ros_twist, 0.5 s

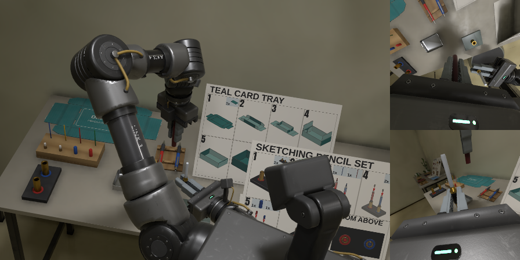R 372 375 924, 32 95 0, 95 -32 -1, 10. L 447 440 1002, 0 0 -100, -33 -94 0, 13. Base. Camera -541 -9 1950, 71 28 -65, 43 -90 9

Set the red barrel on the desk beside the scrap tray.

right_twist: {linear: {x: 0.000, y: 0.000, z: 0.000}, angular: {x: 0.00, y: 0.00, z: 0.00}}
right_gripper: {position: 0.006}
left_twist: {linear: {x: 0.049, y: 0.041, z: -0.148}, angular: {x: 0.00, y: 0.00, z: 0.00}}
left_gripper: {position: 0.011}
cmd_vel: {linear: {x: 0.000, y: 0.000}, angular: {z: 0.000}}
